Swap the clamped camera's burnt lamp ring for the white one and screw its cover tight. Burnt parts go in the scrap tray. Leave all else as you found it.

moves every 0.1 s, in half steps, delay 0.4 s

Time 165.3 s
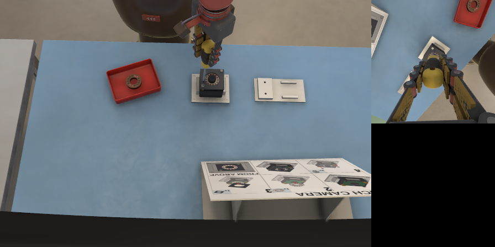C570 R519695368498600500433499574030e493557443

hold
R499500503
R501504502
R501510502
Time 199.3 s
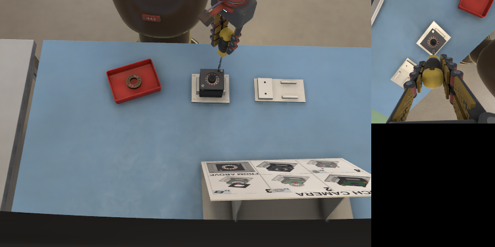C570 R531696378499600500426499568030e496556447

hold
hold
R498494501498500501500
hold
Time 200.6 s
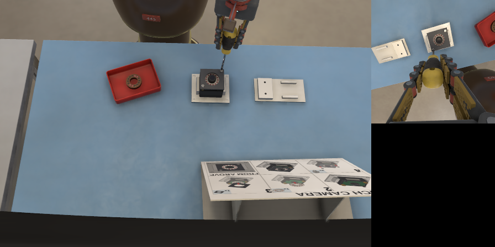C570 R533697381499600499403499524030e497556448

R498500501500628500500
R497500502500630500500
R497500502500630500500
R497500502500630500500
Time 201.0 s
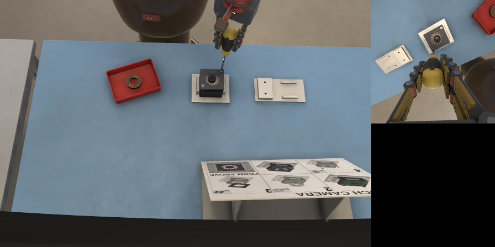C570 R534699380499600500416499554030e498557447

R495500503500630500500
R495500503500628500500
R495500503500628500500
R495500503500630500500
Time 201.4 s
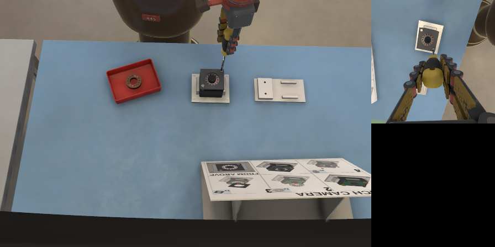C570 R534699379499600501489499599030e498557446

R495500503500630500500
R495500503500630500500
R496500505500630500500
R496500505500630500500
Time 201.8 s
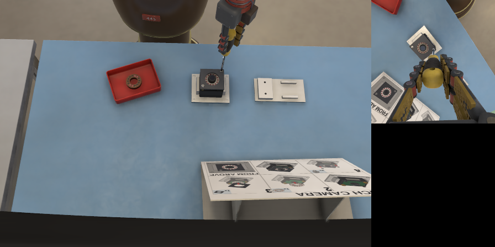C570 R532699378500600501570499571030e498557446

R497500506498628501500
R497500506498628501500
R497500506498630501500
R497500506500630500500
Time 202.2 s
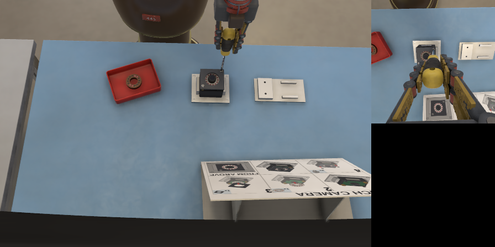C570 R530699378501600501599499489030e498557446

R499500505500630500500
R499500505500630500500
R499498505500622500500
R499490505500580500500
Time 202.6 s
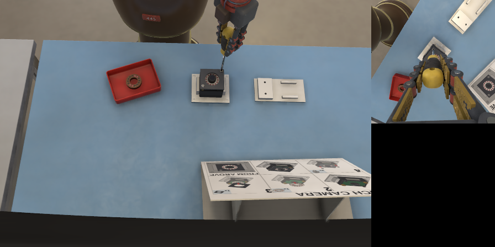C570 R529699380501600500554499416030e497557447

R498480504500524500500
R497480502500456500500
R497488499500404500500
R497496499500376500500
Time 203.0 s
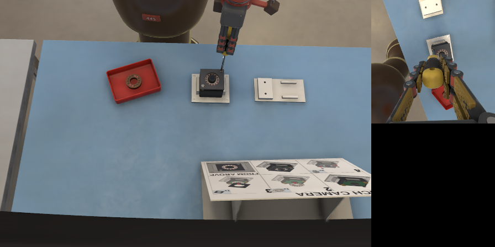C570 R530699381501600499469499405030e497557447

R497496499500372500500
R497496499500372500500
R497496502499372498500
R498496501499372498500
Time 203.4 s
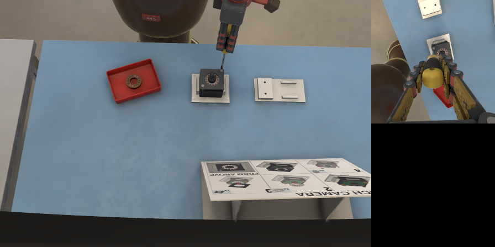C570 R530697381501600499486499401030e497556448

R498496501500372500500
R500496500500372500500
R500496500500372500500
R500496500500372500500
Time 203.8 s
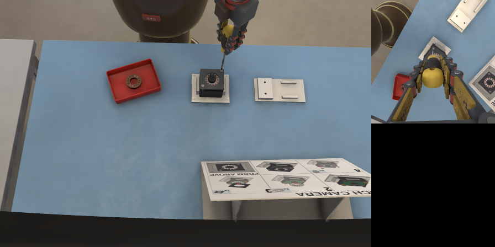C570 R529697379501600500569499427030e497556448

R499496503500370500500
R500498504500370500500
R500498504500372500500
R500496504500372500500
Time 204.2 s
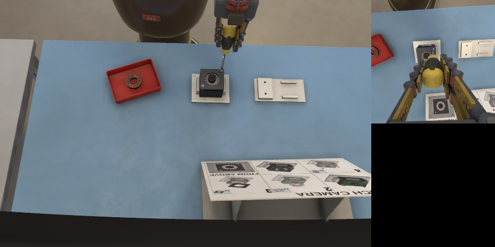C570 R530697378501600501600499507030e497556448

R499496503500372500500
R499496503499370498500
R498498504499370498500
R499496505500372500500
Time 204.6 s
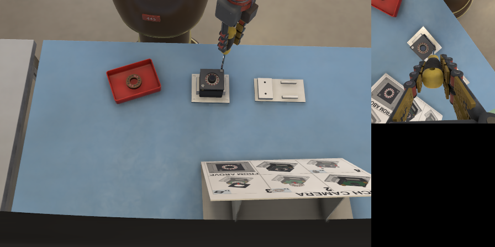C570 R532697378500600502556499583030e497556447

R499496505500372500500
R500496504500372500500
R498496504500380500500
R498496504500420500500
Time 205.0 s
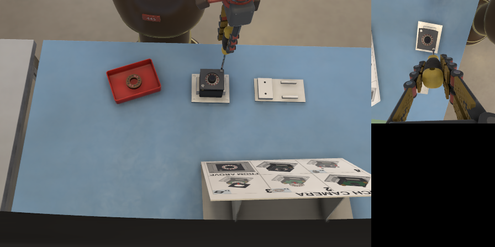C570 R533697379499600501471499596030e497556448

R498496504499466498500
hold
hold
R498496501500500500500
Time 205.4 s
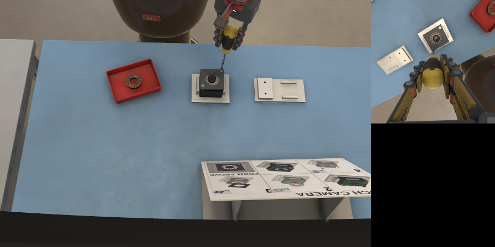C570 R533697381498600500408499539030e497556448

R498500501
R498510501
R499512503500526500500
R499508503500574500500
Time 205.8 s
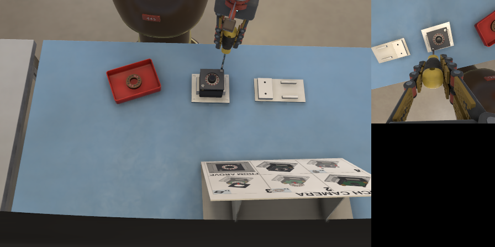C570 R533697381499600499403499525030e497556448

R499500503500612500500
R497498502500626500500
R497500502500628500500
R497500502500630500500
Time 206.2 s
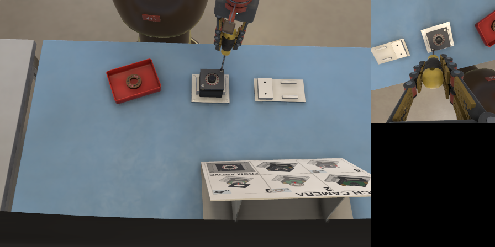C570 R533699381499600500405499530030e498557447

R497500502500630500500
R497500502500628500500
R497500502500628500500
R497500502500630500500
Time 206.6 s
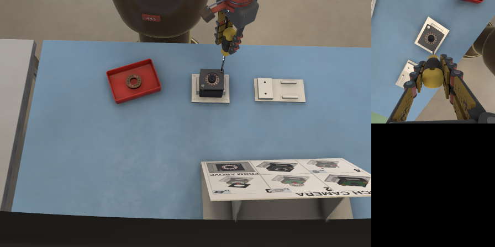C570 R534699379499600500456499590030e498557446

R497500502500630500500
R497500502500630500500
R495500503499612498500
R496500505499580498500
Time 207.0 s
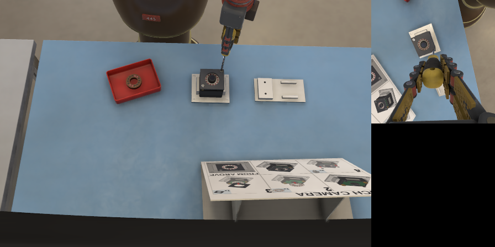C570 R533699378499600501543499590030e498557446

R499496503500496500500
hold
hold
hold
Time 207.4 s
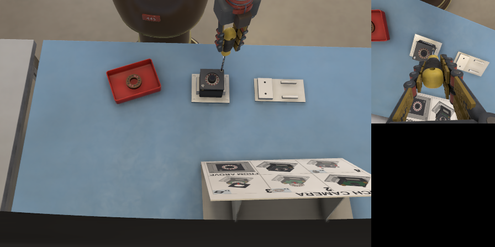C570 R531699378500600501596500527030e498557446

hold
R498500504
R498502504499504498500
R497502502500522500500
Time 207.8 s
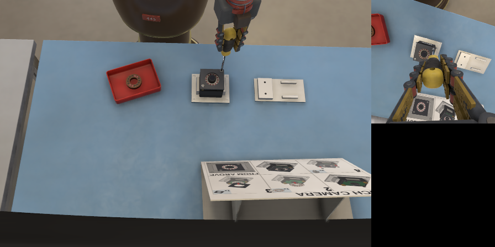C570 R531699378500600501596500529030e498557446

R497502502500540500500
R497502502500550500500
R497502502500552500500
R497502502499556498500
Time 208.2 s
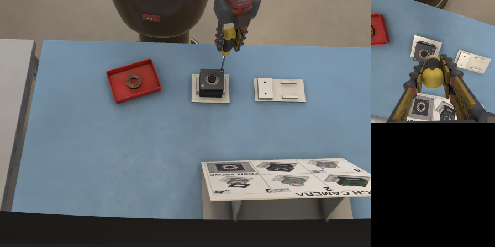C570 R531699378500600501596500528030e498557446

R498502504499556498500
R499496503500498500500
hold
R498496501
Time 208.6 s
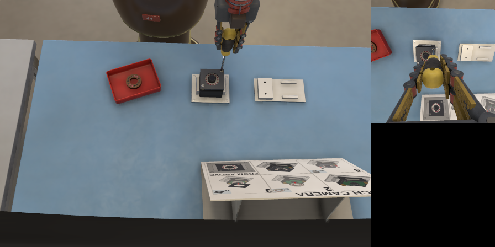C570 R531699378500600502600500500030e498557446

hold
hold
R498480504499500498500
R499466503499496498500
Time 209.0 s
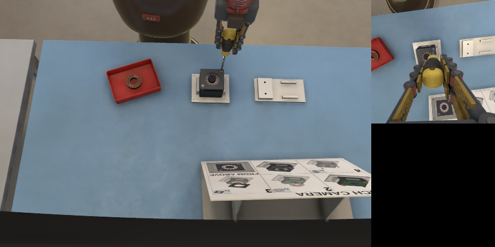C570 R531699378500600502600500492030e498557446

R512464497499480498500
R528480493500458500500
R547498486500434500500
R559514482500418500500
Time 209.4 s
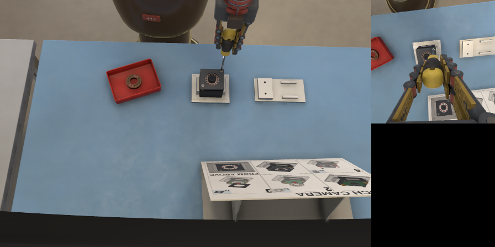C570 R530699378501600502600500492030e497557446

R565520480500410500500
R566520482499408498500
R564518483498408497500
R563520484498406497500
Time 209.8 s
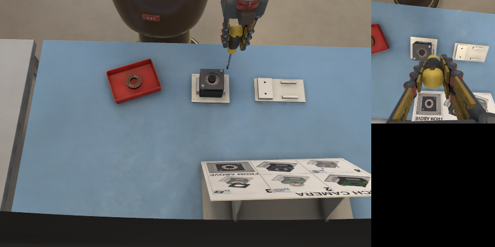C570 R536695376501600502598499518030e499557446

R564520483499406498500
R564522483499408498500
R560524483499416498500
R549528485498428497500
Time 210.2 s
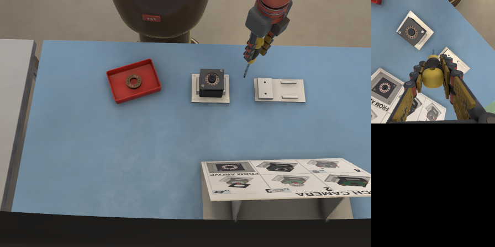C570 R551699371499600502568499573030e507561439

R530530492499452498500
R513530499499474498500
R501518502
R498504501
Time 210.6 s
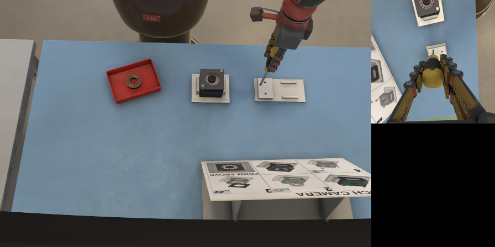C570 R564705367499600501512499599030e516567432

hold
hold
hold
R499498503
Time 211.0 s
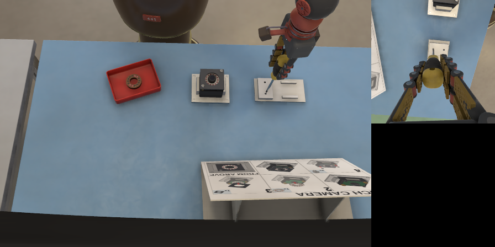C570 R569711366499600501488499599030e520571429

R498502504
R496506505
R495508503
R497508502
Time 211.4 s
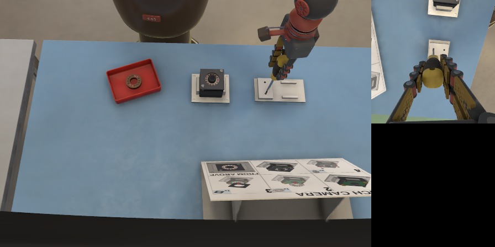C570 R569711366499600501489499599030e520571428

R498508501
R499508503
R498508504
R498510504
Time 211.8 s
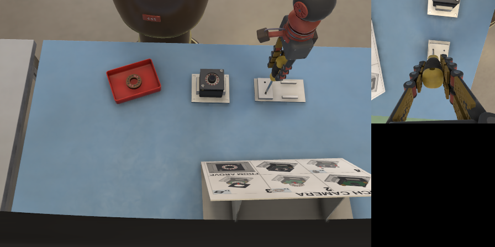C570 R569713366499600501489499599030e520571428

R498514504
R497516502
R498496501
hold
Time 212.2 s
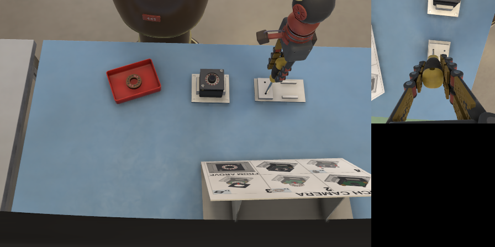C570 R569715366499600501489499599030e521572427

hold
hold
hold
hold
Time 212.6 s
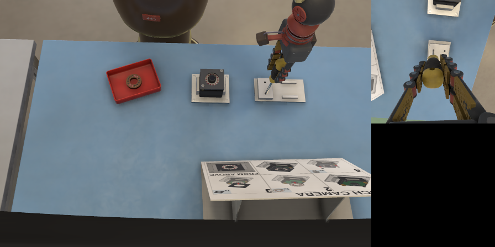C570 R569715366499600501489499599030e521573426

R498494504500500500526
hold
hold
hold
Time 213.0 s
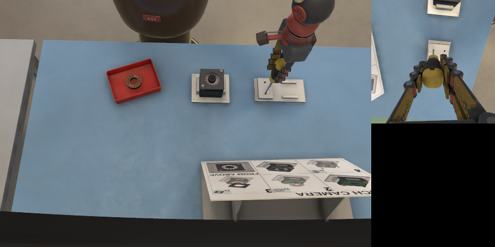C570 R569715366499600501489499599030e521573427

hold
hold
hold
hold
hold
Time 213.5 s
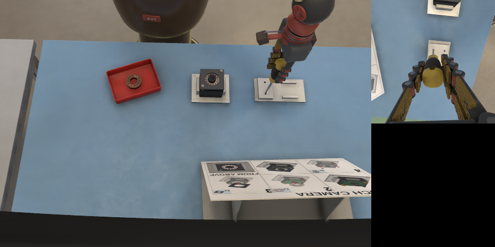C570 R569715366499600501489499599037e521573427

R498496504498500508500
R498496504498500520500
R499498503495500535500
R500502504494500550500
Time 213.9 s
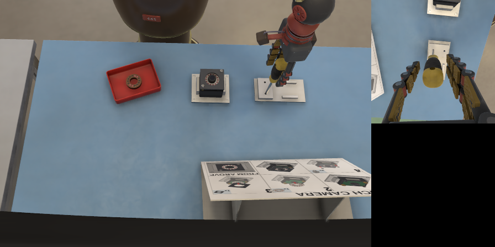C570 R569715366499600501489499599056e521573427

R501500502491500559500
R501500502491500563500
R499498503491500563500
R498498504492500565500
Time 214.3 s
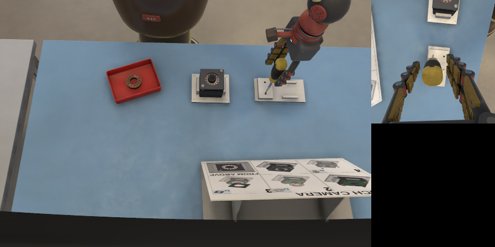C570 R569715367483599499489499599056e526575426

R499498503492498565500
R500498504490498566500
R500498504489500564500
R499496505489500564500
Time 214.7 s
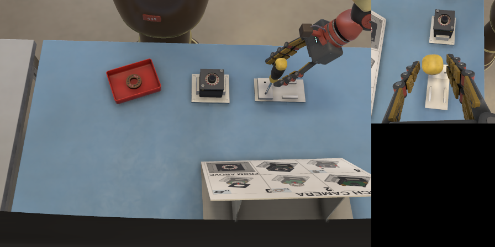C570 R569716366444583495489498599056e543587424

R499496505492500561500
R500498504494498557500
R499498505494500545500
R496498505494500534460
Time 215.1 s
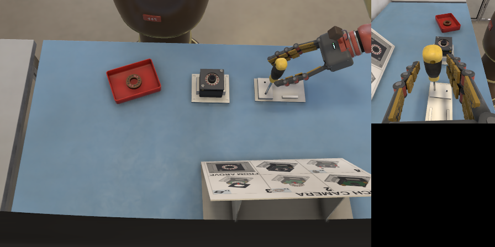C570 R570717366414550492490499599056e560608421

R498494504497500518460
R498496504500498507460
hold
hold
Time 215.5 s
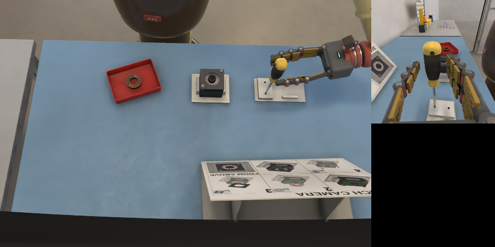C570 R570717367402518491490499600056e570631419

R497496502500500500460
R497496502500500500460
R497496502500500500465
hold
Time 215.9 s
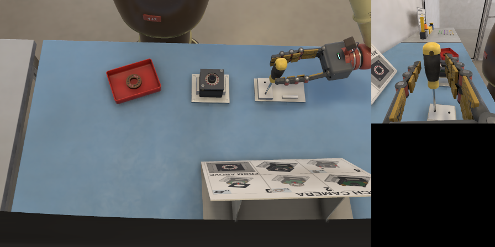C570 R570717367401512490489499599048e571636419

hold
hold
hold
R498474504
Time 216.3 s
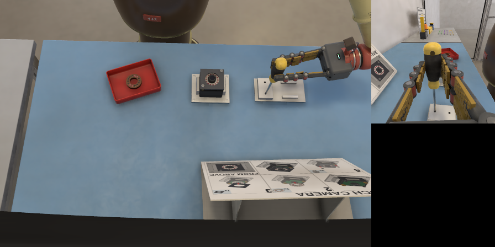C570 R570717367401512490490499599031e571636419

R495450503499500498500
R490414499
R478400494499502494500
R460402479500502488500
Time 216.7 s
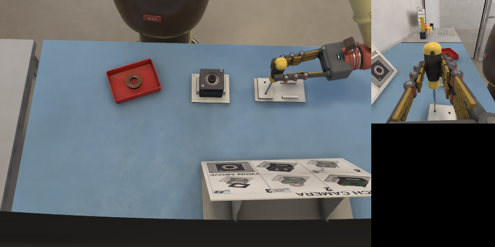C570 R570717367401512490489499599030e571636419

R442412464502502483500
R423434452502502480500
R412452445504504475500
R400472440504504472500
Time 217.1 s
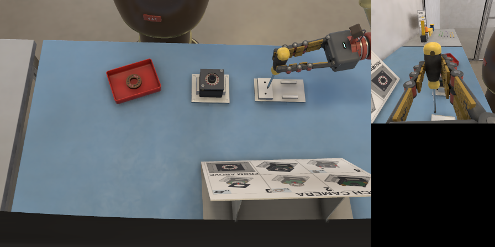C570 R567701366402515490489500599030e568623420

R395484436503502470500
R394496437503502470500
R394504437502502468500
R395508436502502468500
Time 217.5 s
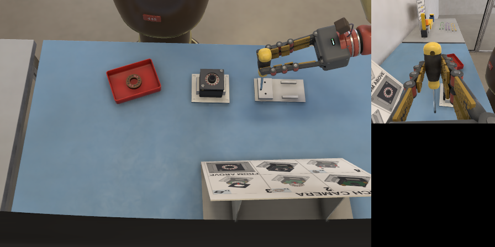C570 R552690356405530492491500600030e555603418

R394510435502502468500
R394512435502502468500
R394516435501500467500
R394520435501500467500
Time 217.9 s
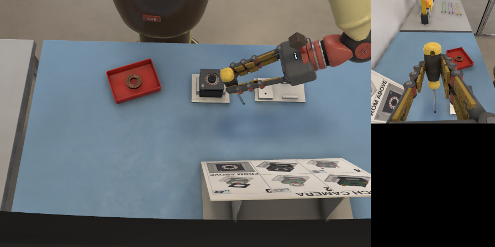C570 R531690343413549494493499600030e538590413

R394520435501502467500
R396524434501502467500
R398526432501502467500
R399528434501500467500
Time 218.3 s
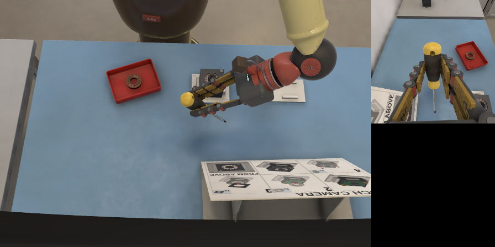C570 R510693329426567496494499600030e521582409

R400530436500502468500
R401532435500502468500
R403532434500502465500
R402534432500502465500
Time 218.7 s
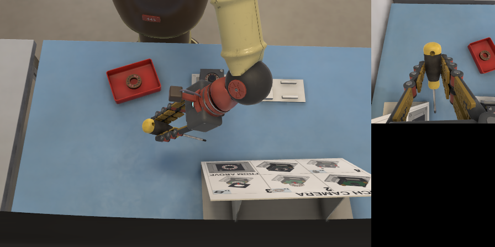C570 R489698316443582499496498600030e505581403

R401538430499502466500
R404546431499502466500
R409552433499502466500
R420562438500502468500
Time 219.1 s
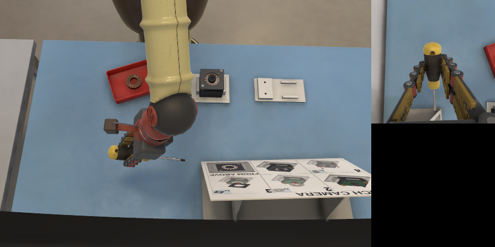C570 R470705303464593501497498600030e489585395

R429572447499502470500
R440586454498500473500
R452594461497500479500
R466602474498500485500
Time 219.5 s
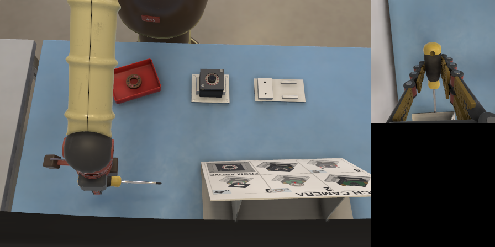C570 R451714289486599502499498600030e472597385

R482600485498502492500
R494582494
R501558502497500499500
R503528505
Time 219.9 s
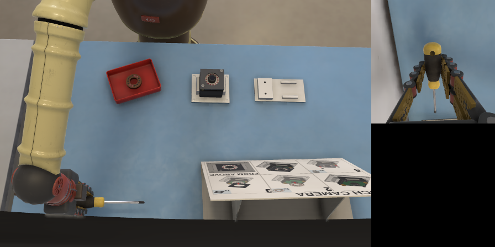C570 R439732279503600502499498600030e458619376

hold
hold
hold
hold
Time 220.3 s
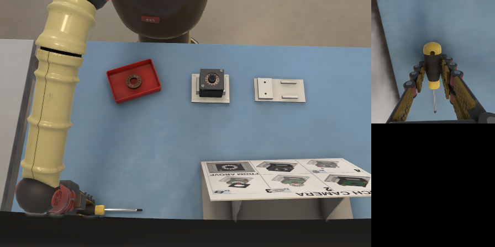C570 R437747277506600501499499600030e455634372

hold
hold
R503496505
hold
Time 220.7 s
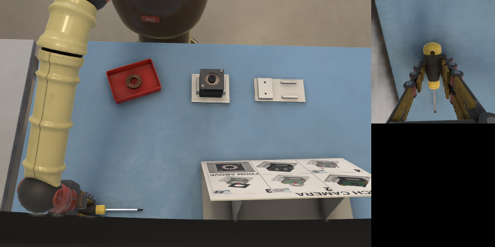C570 R437748277506600501499499600030e455635372

hold
hold
hold
R500500504
R500504504
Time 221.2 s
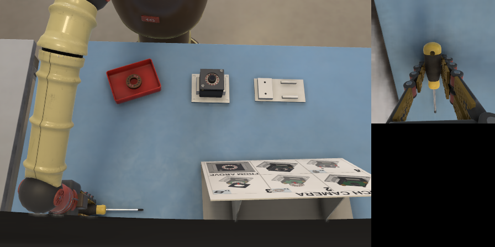C570 R437748278506600501499499600030e455635372

R500506504
R502506503
R502506503
R500506504
R499506503
R499506503
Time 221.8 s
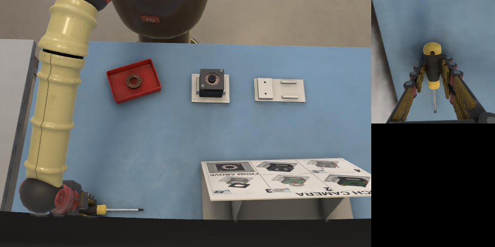C570 R438749278506600501499499600030e455636372

R500496504
hold
hold
hold
